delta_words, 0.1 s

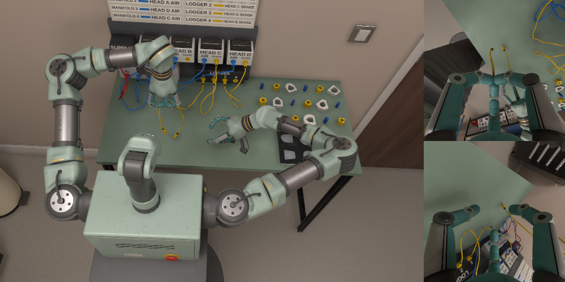R 61 1079 704, -72 68 9, -68 -73 8, 59, tips 0 -38 147, 33 19 147, -33 19 147. L -115 903 711, 0 100 0, 3 0 100, 0, tips 0 7 134, 7 -5 134, -7 -5 134. Base. Camera 2035, 4 85 53, 100 -5 0

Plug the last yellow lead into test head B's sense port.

R left 21 down 10 away 5 cw 2 tipleft 4 close 1t500500500i499500500m500500500 L right 11 down 1 away 1 tipaway 0 close 1t500495496i494504495m506504496 B500500500
